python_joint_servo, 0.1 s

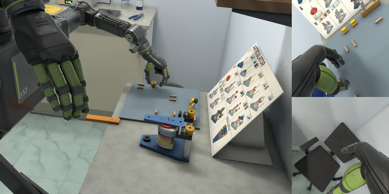R joints 148 61 -95 113 -84 114 -105, 356 -308 380, 0 0 -100, 86 -51 0, 96, tips 15 -12 123, 21 106 124, 4 106 125, -13 107 122, -28 104 102. L joints 91 97 -97 120 69 -52 32, 402 433 55, 0 -1 -100, -100 -4 0, 37, tips 15 -21 124, 24 -73 125, 6 -73 125, -10 -40 66, -21 -39 60. Torso joints 381. Base. Camera 583 -726 645, -16 85 -49, 97 22 7
right.servo_j([2.580, 1.064, -1.660, 1.973, -1.465, 1.996, -1.837])
right.gripper.move(0.096)
right.move_thumb(0.015, -0.012, 0.123)
right.move_index(0.021, 0.106, 0.124)
right.move_middle(0.004, 0.106, 0.125)
right.move_ring(-0.013, 0.107, 0.122)
right.move_little(-0.028, 0.104, 0.102)
left.servo_j([1.592, 1.700, -1.689, 2.088, 1.199, -0.908, 0.557])
left.gripper.move(0.037)
left.move_thumb(0.015, -0.021, 0.124)
left.move_index(0.024, -0.073, 0.125)
left.move_middle(0.006, -0.073, 0.125)
left.move_ring(-0.010, -0.040, 0.066)
left.move_little(-0.021, -0.039, 0.060)
torso.move(0.381)
base.move(0.000, 0.000, 0.000)

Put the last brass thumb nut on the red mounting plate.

right.servo_j([2.582, 1.059, -1.659, 1.965, -1.465, 1.998, -1.841])
left.servo_j([1.614, 1.756, -1.727, 2.081, 1.131, -0.927, 0.663])
left.gripper.move(0.038)
left.move_thumb(0.015, -0.020, 0.124)
torso.move(0.378)
